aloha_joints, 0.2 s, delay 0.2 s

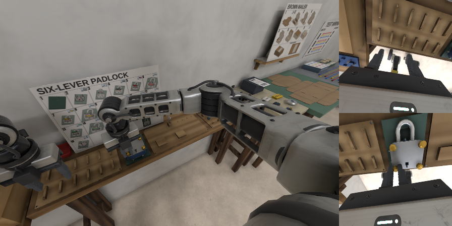R joints 76 14 -90 86 -103 86 -117, 441 -8 56, 0 0 -100, 16 -99 0, 14. L joints 100 49 -114 110 -89 72 -117, 412 207 92, 0 0 -100, 6 -100 0, 61. Torso joints 406. Base. Camera 117 -36 489, 70 -32 -64, -42 -91 0
[1.746, 0.855, -1.990, 1.927, -1.560, 1.265, -2.035, 0.56, 1.331, 0.247, -1.567, 1.500, -1.799, 1.497, -2.042, 0.12, 0.406, 0.000, 0.000, 0.000]

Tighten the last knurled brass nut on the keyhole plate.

[1.747, 0.855, -1.989, 1.927, -1.559, 1.266, -2.036, 0.56, 1.272, 0.243, -1.488, 1.500, -1.862, 1.558, -1.097, 0.06, 0.405, 0.000, 0.000, 0.000]
